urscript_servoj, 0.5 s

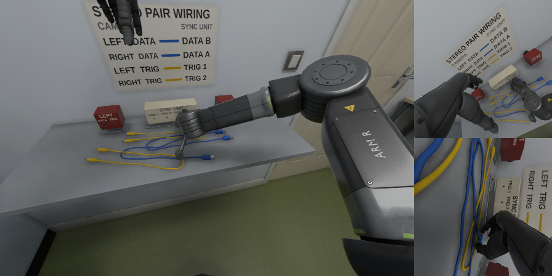R joints 118 19 -123 97 43 -58 42, 632 -97 13, 51 -54 -67, 72 69 0, 13, tips 13 27 124, 15 66 125, 7 44 74, -10 41 66, -21 39 59. L joints 127 9 -62 66 73 -112 52, 503 30 358, 0 0 -100, -100 0 0, 96, tips 15 12 123, 21 -106 124, 4 -106 125, -13 -107 122, -28 -104 102. Torso joints 230. Base. Camera 129 -22 396, 73 -20 -65, -24 -97 2
servoj([2.0542, 0.3369, -2.1541, 1.6851, 0.7477, -1.0113, 0.7275]) # right
rq_move(220) # right
set_thumb([0.013, 0.027, 0.124]) # right
set_index([0.015, 0.066, 0.125]) # right
set_middle([0.007, 0.044, 0.074]) # right
set_ring([-0.010, 0.041, 0.066]) # right
set_little([-0.021, 0.039, 0.059]) # right
servoj([2.2183, 0.1591, -1.0793, 1.1577, 1.2722, -1.9598, 0.9157]) # left
rq_move(0) # left
set_thumb([0.015, 0.012, 0.123]) # left
set_index([0.021, -0.106, 0.124]) # left
set_middle([0.004, -0.106, 0.125]) # left
set_ring([-0.013, -0.107, 0.122]) # left
set_little([-0.028, -0.104, 0.102]) # left
set_torso([0.230])
set_base([0.000, 0.000, 0.0000])

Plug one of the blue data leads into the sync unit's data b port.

servoj([2.0404, 0.3376, -2.1573, 1.6740, 0.7371, -1.0029, 0.7287]) # right
rq_move(221) # right
set_thumb([0.017, 0.028, 0.125]) # right
set_index([0.015, 0.067, 0.126]) # right
servoj([2.2174, 0.1568, -1.0813, 1.1492, 1.2702, -1.9562, 0.9100]) # left
set_base([0.000, 0.000, -0.0001])
